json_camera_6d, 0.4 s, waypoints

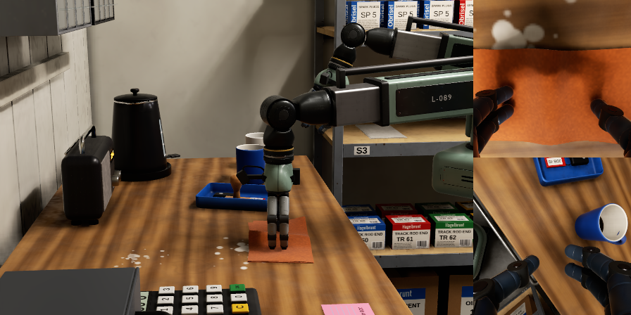R 200 -84 1824, -39 91 11, -85 -40 35, 28, tips 0 -23 146, 12 22 147, -12 22 147. L 85 151 1429, 2 98 22, 8 -22 97, 86, tips 0 52 146, 12 -51 147, -12 -51 146. Camera 1365, -1 -97 -22
{"right": {"position": [0.200, -0.084, 1.824], "rotation": [-0.366, -0.040, -0.930, -0.846, -0.403, 0.350], "gripper": 0.028, "thumb": [0.000, -0.023, 0.146], "index": [0.012, 0.022, 0.147], "middle": [-0.012, 0.022, 0.147]}, "left": {"position": [0.085, 0.151, 1.429], "rotation": [-0.997, -0.003, 0.082, 0.081, -0.220, 0.972], "gripper": 0.086, "thumb": [0.000, 0.052, 0.146], "index": [0.012, -0.051, 0.147], "middle": [-0.012, -0.051, 0.146]}}

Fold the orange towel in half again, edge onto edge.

{"right": {"position": [0.199, -0.084, 1.824], "rotation": [-0.366, -0.040, -0.930, -0.846, -0.402, 0.350], "gripper": 0.028, "thumb": [0.000, -0.023, 0.146], "index": [0.012, 0.022, 0.147], "middle": [-0.012, 0.022, 0.146]}, "left": {"position": [0.084, 0.155, 1.422], "rotation": [-0.997, -0.002, 0.082, 0.081, -0.221, 0.972], "gripper": 0.087, "thumb": [0.000, 0.052, 0.146], "index": [0.012, -0.051, 0.147], "middle": [-0.012, -0.052, 0.146]}}
